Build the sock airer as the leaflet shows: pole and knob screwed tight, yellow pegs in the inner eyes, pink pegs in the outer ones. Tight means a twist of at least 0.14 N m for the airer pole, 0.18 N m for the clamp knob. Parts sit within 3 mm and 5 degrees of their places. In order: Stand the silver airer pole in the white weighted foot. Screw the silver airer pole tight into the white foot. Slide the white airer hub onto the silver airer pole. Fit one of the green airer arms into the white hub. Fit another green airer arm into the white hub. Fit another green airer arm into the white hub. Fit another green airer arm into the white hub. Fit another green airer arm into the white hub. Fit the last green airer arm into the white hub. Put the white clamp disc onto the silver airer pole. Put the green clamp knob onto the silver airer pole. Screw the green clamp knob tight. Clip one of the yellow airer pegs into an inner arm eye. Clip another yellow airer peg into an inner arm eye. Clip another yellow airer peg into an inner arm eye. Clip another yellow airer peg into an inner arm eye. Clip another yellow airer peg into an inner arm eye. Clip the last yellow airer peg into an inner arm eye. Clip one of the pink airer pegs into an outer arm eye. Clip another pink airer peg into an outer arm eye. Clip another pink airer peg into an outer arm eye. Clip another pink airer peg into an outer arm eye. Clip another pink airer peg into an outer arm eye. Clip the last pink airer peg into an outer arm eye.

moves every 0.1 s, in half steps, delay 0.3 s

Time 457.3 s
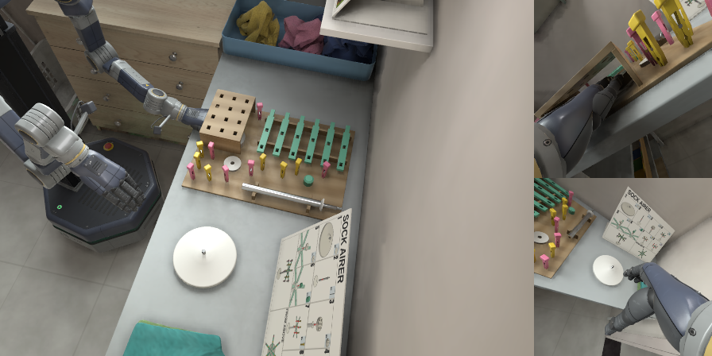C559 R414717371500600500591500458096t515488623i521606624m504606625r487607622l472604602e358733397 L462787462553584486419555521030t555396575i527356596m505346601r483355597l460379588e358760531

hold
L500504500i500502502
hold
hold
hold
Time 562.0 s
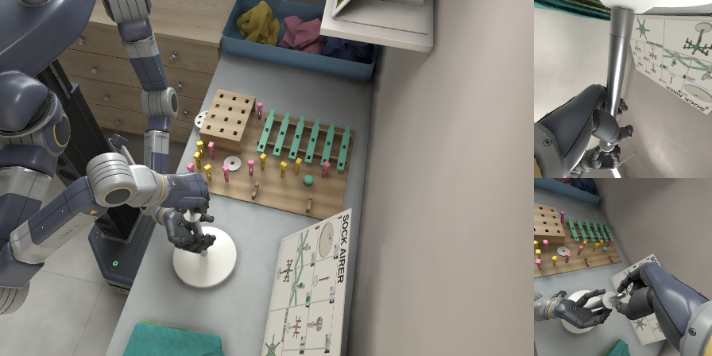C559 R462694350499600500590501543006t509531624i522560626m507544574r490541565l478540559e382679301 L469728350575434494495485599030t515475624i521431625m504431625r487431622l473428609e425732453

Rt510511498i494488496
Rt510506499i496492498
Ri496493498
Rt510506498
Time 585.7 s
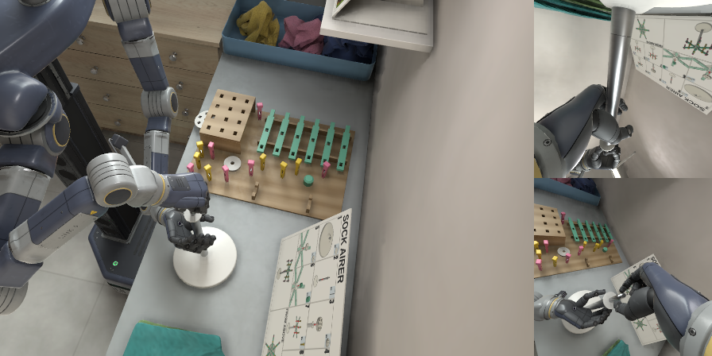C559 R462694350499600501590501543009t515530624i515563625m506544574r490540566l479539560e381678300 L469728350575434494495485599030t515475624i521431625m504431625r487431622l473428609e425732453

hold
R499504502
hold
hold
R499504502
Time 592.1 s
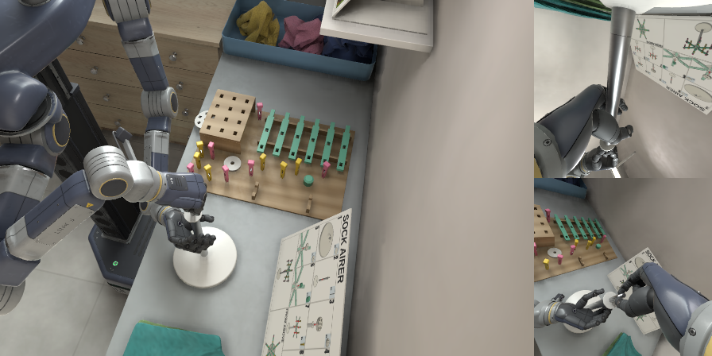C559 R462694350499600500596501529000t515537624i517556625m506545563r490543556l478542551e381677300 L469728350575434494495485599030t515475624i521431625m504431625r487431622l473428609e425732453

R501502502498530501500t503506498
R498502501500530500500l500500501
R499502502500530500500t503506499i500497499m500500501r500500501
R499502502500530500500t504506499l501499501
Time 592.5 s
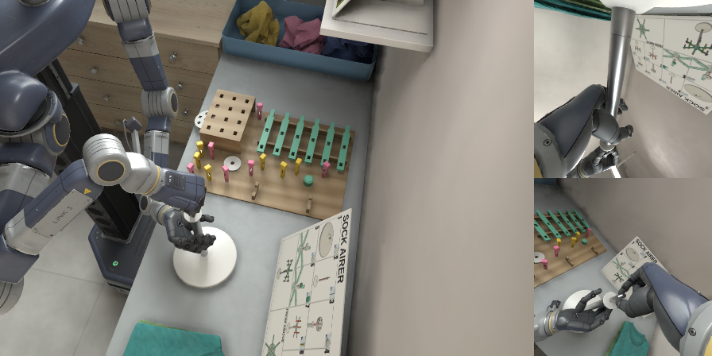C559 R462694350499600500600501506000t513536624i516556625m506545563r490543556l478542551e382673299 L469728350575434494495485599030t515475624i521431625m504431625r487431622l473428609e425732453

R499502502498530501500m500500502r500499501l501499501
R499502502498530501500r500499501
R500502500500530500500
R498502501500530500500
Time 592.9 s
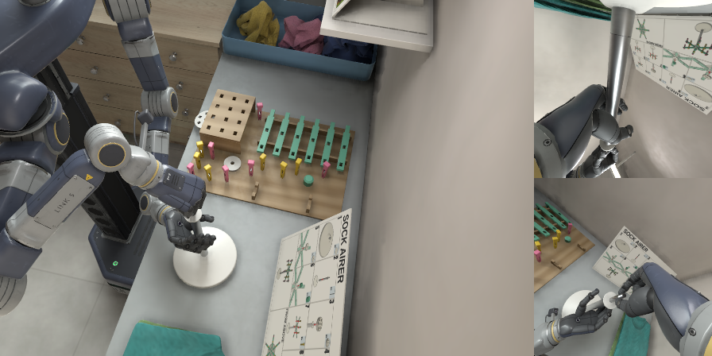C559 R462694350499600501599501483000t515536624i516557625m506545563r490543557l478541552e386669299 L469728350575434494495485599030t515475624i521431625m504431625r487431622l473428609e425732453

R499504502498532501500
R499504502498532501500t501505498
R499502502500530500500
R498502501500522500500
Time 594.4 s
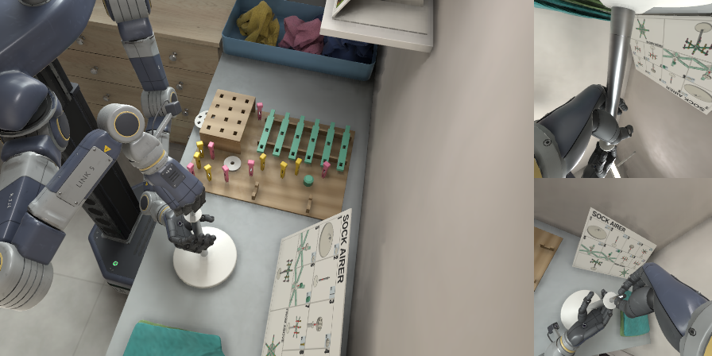C559 R462694350499600500583501444001t516536624i516558625m506545565r490542557l478541552e401659299 L469728350575434494495485599030t515475624i521431625m504431625r487431622l473428609e425732453

Ri500502500m500499505
Rt499498501i500502501m500500504r500497504l500498505
Rm500499506r500497504
Rt499499500m500499504r500498504l500500503
Rm500499504l501500502
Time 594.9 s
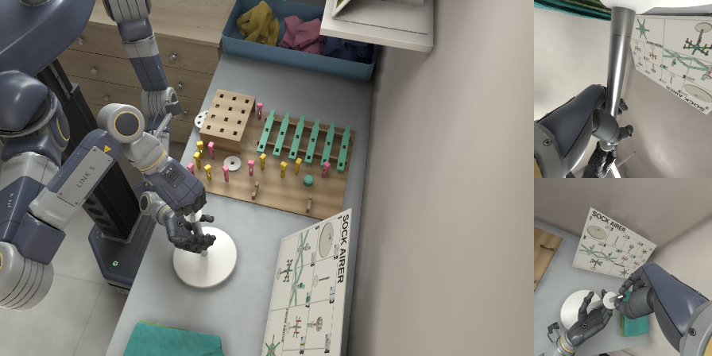C559 R462694350499600500583501444004t516533624i516560625m507544568r490542559l478541554e401659299 L469728350575434494495485599030t515475624i521431625m504431625r487431622l473428609e425732453

Rr500500502
Ri500501500
Rr500501501l500500501
Rr500501501
Rr500501501
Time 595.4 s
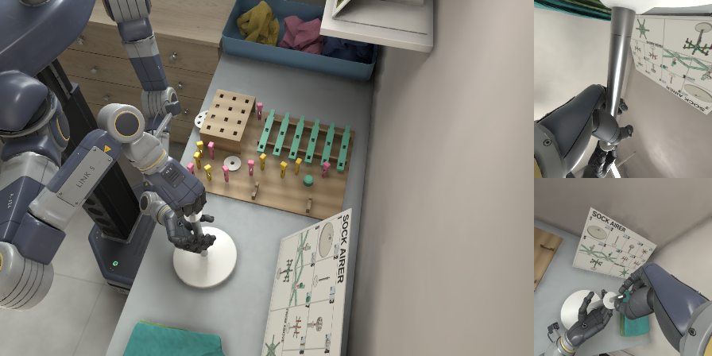C559 R462694350499600500583501444006t515532624i516562626m507543574r490539565l479539559e401659299 L469728350575434494495485599030t515475624i521431625m504431625r487431622l473428609e425732453

R498502501500486500500
R498502501502462499500
R498502501502444499500
R498502501502438499500
R499502502499440498500
R501502502499440498500
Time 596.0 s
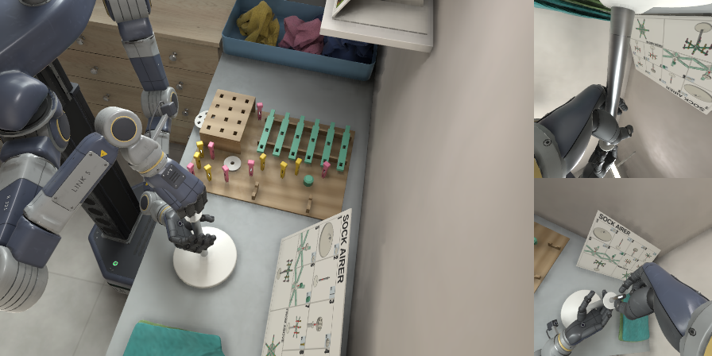C559 R462694350499600500589501455006t515532624i516562626m507543574r490540566l479539559e396662298 L469728350575434494495485599030t515475624i521431625m504431625r487431622l473428609e425732453

R501502502502438499500
R499502502502438499500
R498502501499438498500
R498502501500440500500
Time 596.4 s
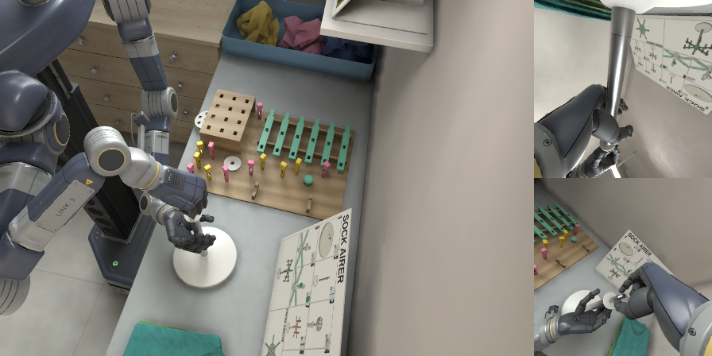C559 R462694350499600500600501500006t515532624i516562626m507543574r490540566l479539559e385673299 L469728350575434494495485599030t515475624i521431625m504431625r487431622l473428609e425732453

R501502502500440500500
R501502502502438499500
R499502502502438499500
R499502502500438500500
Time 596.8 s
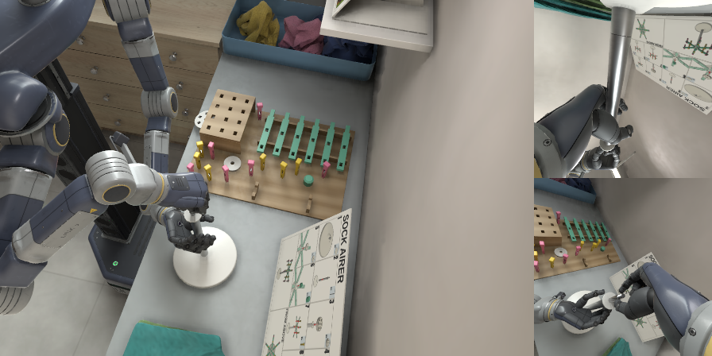C559 R462694350499600501589501545006t515532624i516562626m507543574r490540566l479539559e384681301 L469728350575434494495485599030t515475624i521431625m504431625r487431622l473428609e425732453

R499504502500440500500
R499504502500440500500
R499502502499438498500
R501502502499438498500
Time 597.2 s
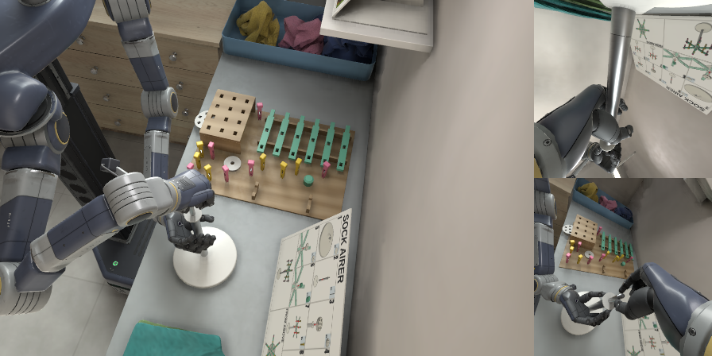C559 R462693350499600501559500580006t515532624i516562626m507543574r490540566l479539559e391684302 L469728350575434494495485599030t515475624i521431625m504431625r487431622l473428609e425732453

R499502502500454500500
R499502502500478500500
hold
hold
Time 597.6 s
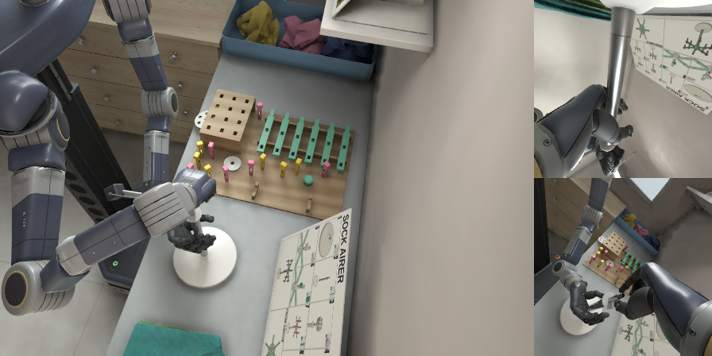C559 R462694350499600501517499599006t515532624i516562626m507543574r490540566l479539559e401684303 L469728350575434494495485599030t515475624i521431625m504431625r487431622l473428609e425732453

hold
hold
hold
hold
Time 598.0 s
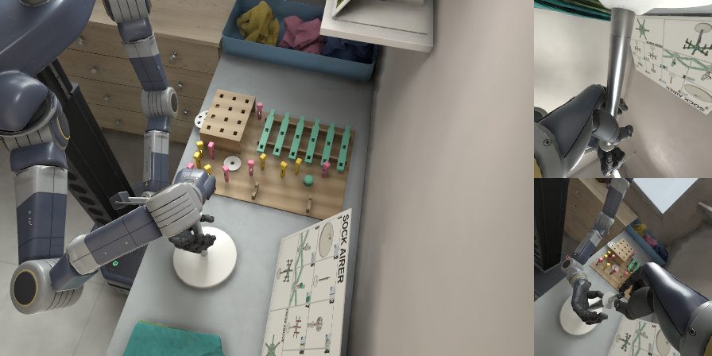C559 R462694350499600501507499600006t515532624i516562626m507543574r490540566l479539559e404683303 L469728350575434494495485599030t515475624i521431625m504431625r487431622l473428609e425732453

Rt500504501i500494500
hold
Rt500504500i500494500
Rt500506500i501494500
Rt500505498i501495498
R498502501t501509497i502491496m500500498r500500498l500500499
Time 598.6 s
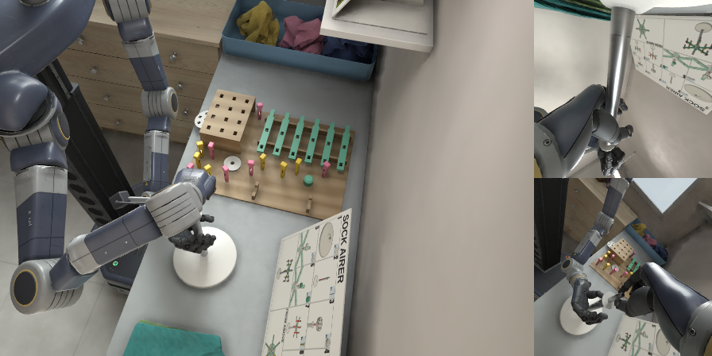C559 R462694350499600501507499600001t515535625i516558626m507543574r490540566l479539559e404683303 L469728350575434494495485599030t515475624i521431625m504431625r487431622l473428609e425732453

Rt501514495i502487494m500500497r500500497l501500497
Rt501514495i502486494m500500497
Rt501514495m500500497r500500497l501501497
Ri503486495m500500497r500500497
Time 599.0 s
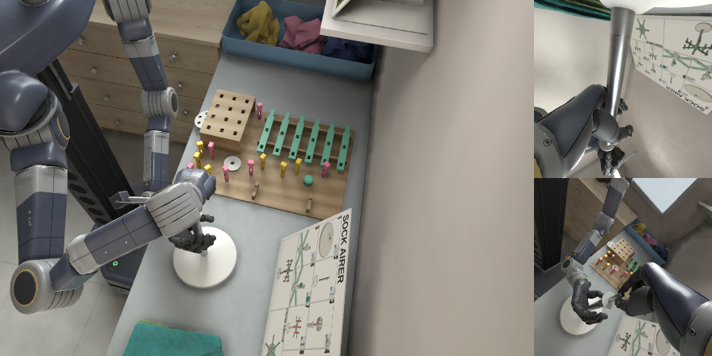C559 R462694350499600501507499600000t515537624i516556626m507543573r490540565l479539559e404683303 L469728350575434494495485599030t515475624i521431625m504431625r487431622l473428609e425732453

Rm500500497l500500498
Rm500500497r500500497l500500498
hold
Ri501485494m500500497r500501497l500501498
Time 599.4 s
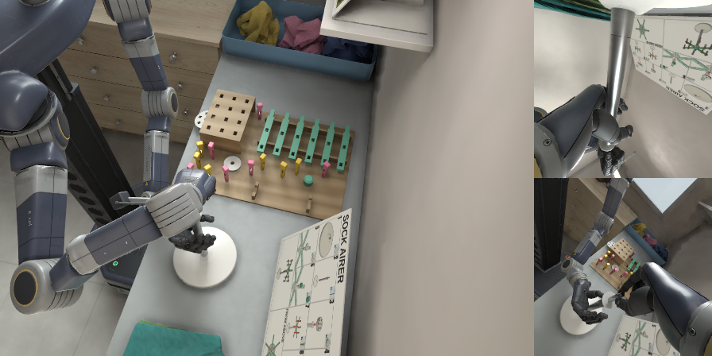C559 R462694350499600501507499600000t515537624i517556626m507543569r490540561l479540555e404683303 L469728350575434494495485599030t515475624i521431625m504431625r487431622l473428609e425732453

hold
hold
Rm500501498r499501499l500501498
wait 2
Rr500502499
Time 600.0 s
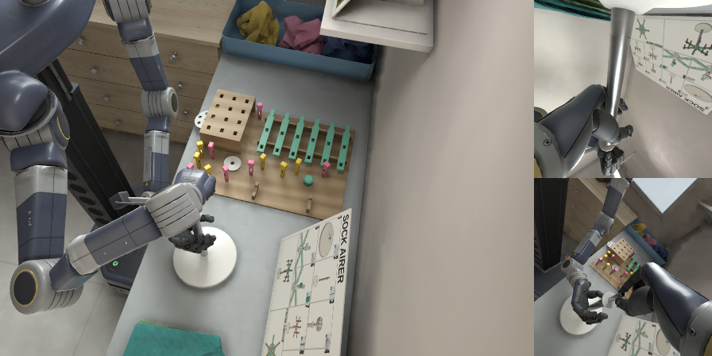C559 R462694350499600501507499600000t515537624i516556626m507544564r490541557l478542551e404683303 L469728350575434494495485599030t515475624i521431625m504431625r487431622l473428609e425732453

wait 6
R497502503500516500500
R497502503498546501500
R496500501498568501500
R496502501500574500500
R499502502500574500500t505514495
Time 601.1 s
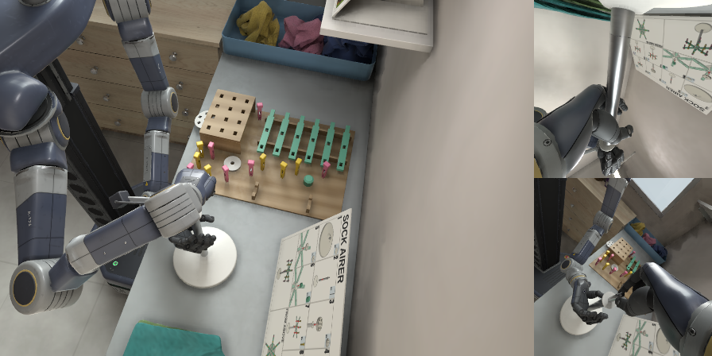C559 R462694350499600501512499599000t515537624i516556625m507545563r490543556l478542551e403684303 L469728350575434494495485599030t515475624i521431625m504431625r487431622l473428609e425732453

R499500502498572501500
R499502502498572501500
R497502503500574500500
R497502503500574500500
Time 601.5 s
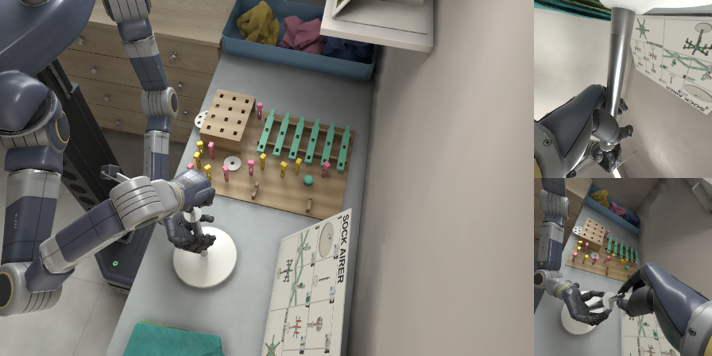C559 R462694350499600501561500579000t511538624i516555625m507545563r490543556l478542551e392687303 L469728350575434494495485599030t515475624i521431625m504431625r487431622l473428609e425732453

R497502503498572501500t508514495i502488495
R497502505498572501500
R498502507498574501500
R499502504498574501500t503508498
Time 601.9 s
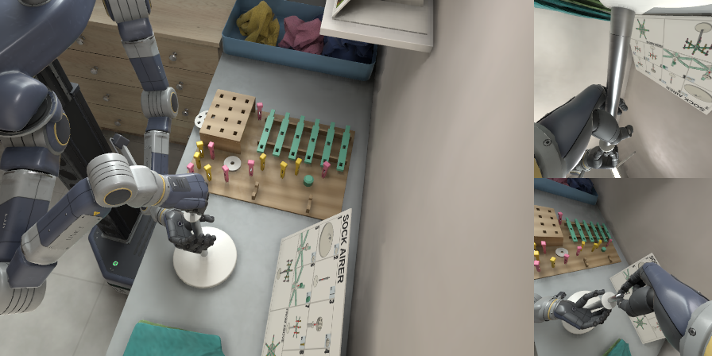C559 R462694349499600501594501535000t511538623i516554625m507545563r490543556l478542551e386685302 L469728350575434494495485599030t515475624i521431625m504431625r487431622l473428609e425732453

R499502504498572501500
R497502505499572502500t502496503i499506502m499499511r500497510l501497509
R497502505499556502500t502498502
R499502504498528501500t503497502i499504501
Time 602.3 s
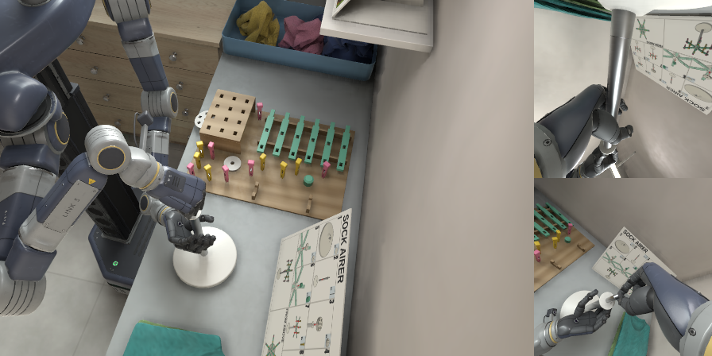C559 R462694349499600501598501480000t513544622i517551623m507545563r490543556l478542551e391677300 L469728350575434494495485599030t515475624i521431625m504431625r487431622l473428609e425732453

Rt504501500i501495499m500500501r500500502l500500501
R497500503500500500500t504507497i502488496m500500497r500500497l500500498
Rt504510496i502486495
R499502504t505510496i502488495m500500497r500500497l501500497
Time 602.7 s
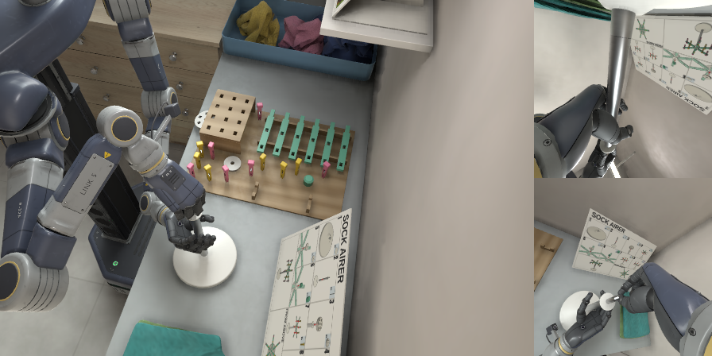C559 R462693349500600501583501444000t512544623i516556625m506543574r490540565l479539559e403669300 L469728350575434494495485599030t515475624i521431625m504431625r487431622l473428609e425732453

Rt505509497m501500497r500500497
Rm501500497l501501497
R499500502500500500500m500500498r500500498l500500498
Rt505506498i501492497l500500499
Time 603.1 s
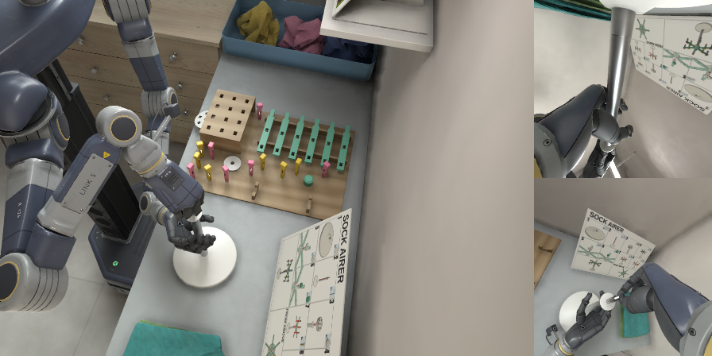C559 R462693349500600501582500443000t511546622i517551624m506543570r490540562l479539556e403669300 L469728350575434493495485599030t515475624i521431625m504431625r487431622l473428609e425732453

Rt505497500i500501499m500500502r500500502l500500502
Rt504488502i499509501l500500504
Rt504487502i499510501m500500502r500501505l500499503
Rt504488502m500500502l500500502
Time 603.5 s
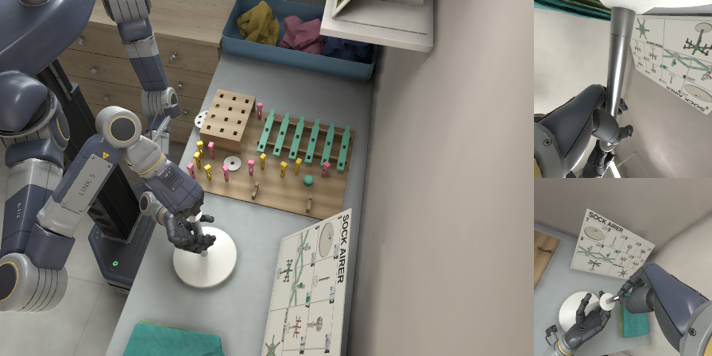C559 R462693348501600501582500443000t511545622i517552624m506543568r490540560l479539554e402669300 L469728350575434493495485599030t515475624i521431625m504431625r487431622l473428609e425732453

Rt504492501m500500502r500500502l500500502
Rt504496500m500500502r500500502
Rt501499500m500500502
Rt500501500m500500502
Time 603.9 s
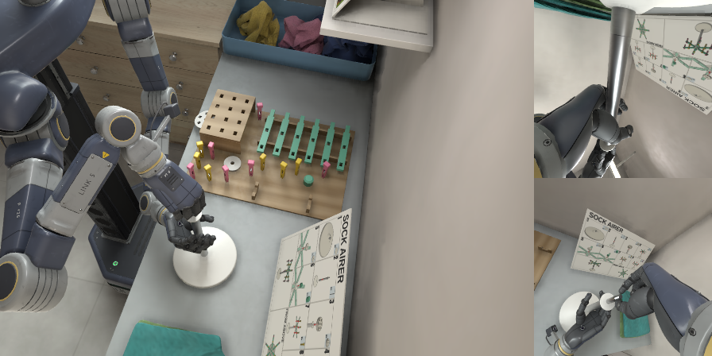C559 R462693349501600501582500443006t514531624i516561625m507543571r490541565l479539558e403669300 L469728350575434494495485599030t515475624i521431625m504431625r487431622l473428609e425732453

Rt499502500
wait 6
R499504502500492500500
R497504505500470500500
R497502505500448500500
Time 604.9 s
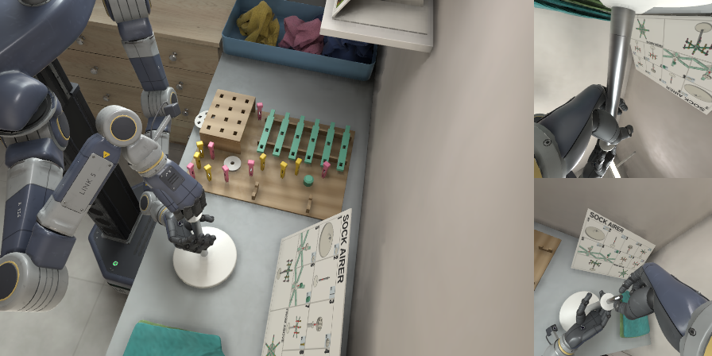C559 R462693349500600501582500443007t515531624i516562625m507543574r490541566l479539559e403669300 L469728350575434494495485599030t515475624i521431625m504431625r487431622l473428609e425732453

R497502503502440499500
R497502503502440499500
R497502503499438498500
R499502502499438498500
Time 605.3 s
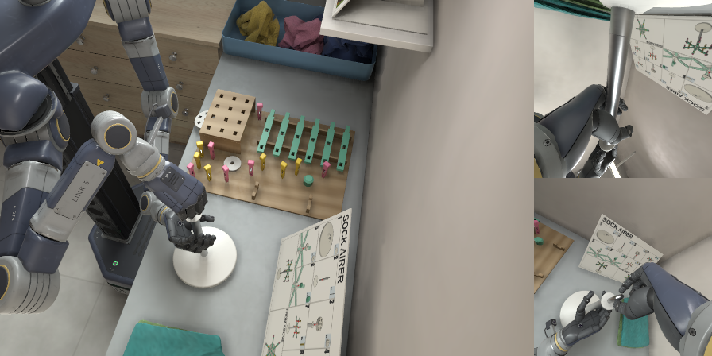C559 R462693349500600501593501462007t515531624i516562625m507543574r490541566l479539559e396674300 L469728350575434494495485599030t515475624i521431625m504431625r487431622l473428609e425732453

R499502502502440499500
R499502502502440499500
R500502500500446500500
R501502502499468498500
